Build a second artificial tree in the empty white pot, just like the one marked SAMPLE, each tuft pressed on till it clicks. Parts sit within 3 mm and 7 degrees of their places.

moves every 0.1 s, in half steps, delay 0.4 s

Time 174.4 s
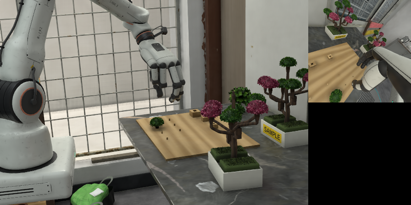C515 R505599621500600499560499420060t521526677i533607678m508608678r486558594l470555584e428494568

R494544510
R499526498
hold
hold
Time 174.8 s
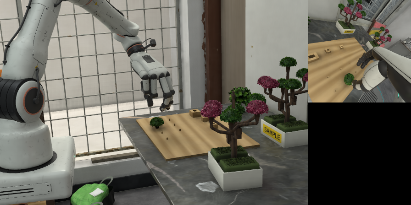C515 R498612635500600499563499423060t521526677i533607678m508608678r486558594l470555584e430500578

hold
hold
hold
R501498497
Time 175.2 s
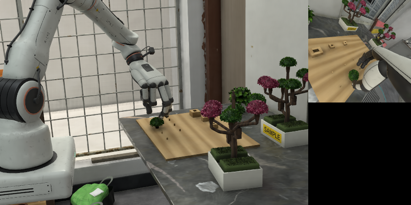C515 R497617636500600500564500423060t521526677i533607678m508608678r486558594l470555584e430501579

hold
R501498497
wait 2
R499516498
R497532499
R497536499
R499526498
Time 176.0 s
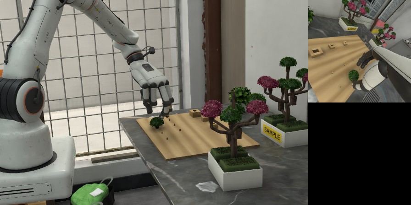C515 R498617636500600500564500423060t521526677i533607678m508608678r486558594l470555584e430501579

R498518496
R499512498
R499508498
hold
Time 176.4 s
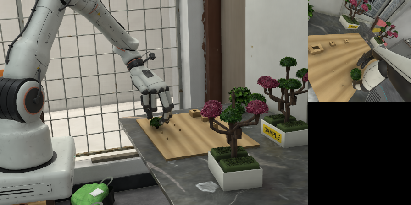C515 R497623636500600500564500423060t521526677i533607678m508608678r486558594l470555584e432503582

hold
R499498498t500504500i500497500m500496500
Rt500506500i500495500m500494500
Ri500495500m500494500
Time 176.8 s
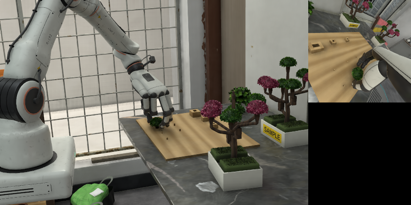C515 R497626636500600500564500423060t521526677i533607678m508608678r486558594l470555584e432504582

Rt500505500i500495500m500494500
Rt500499500i500495500m501494500
Ri500495500m501499500
Rt500506499i500499500m500498499
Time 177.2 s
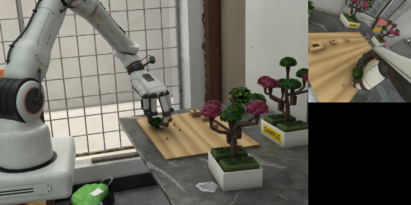C515 R497626636500600500564500423051t521530677i533602678m508602678r486558594l470555584e432504582

Rt501514498i500498499m499496498r500500497l500501497
Rt502519496i499496498m499493497r500500496l501501496
Ri499494498r500500496
R499496498i499493499m500492498r500500496l501501496
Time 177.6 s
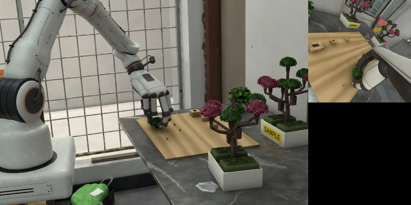C515 R497626636500600500564500423049t521529677i534599678m509599678r486558594l470555584e432504582

R500482496t501516497r500500496
R502466492r500501496l500501497
R511456474500504500500t500516497r500501496l500501497
R521452455500506500500
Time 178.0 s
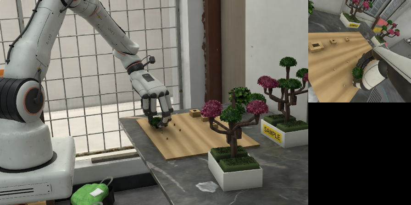C515 R497626636500600500564500423046t522532676i533600678m508599678r486558589l470557580e432504582

R532446437500506500500r500501496l500501497
R540436426500506500500
R542434423500506500500r499501497l500501497
R541434421500508500500
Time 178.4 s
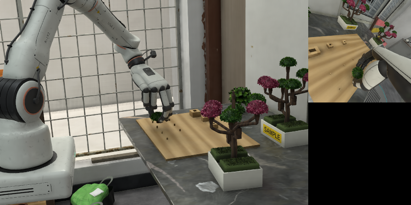C515 R500617631500600500562500422046t522532677i533600678m509599678r486558584l470558576e431499577

R540436423498508501500r499502498
R542434423498506501500
R539436422500506500500
R539436417499506498500
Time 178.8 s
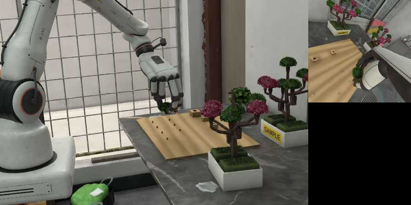C515 R509604615499600502559502419046t521532677i533600678m509599678r486559580l469559572e429492564

R540434419497506499500
R539434422
R541434421500504500500
R540436423500504500500
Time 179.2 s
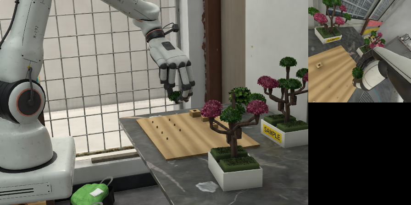C515 R517590597499600502555502416046t521532677i533600678m509599678r485561579l469559572e427488553

R539432422
R535434422
R537436421
R539440417496502497500
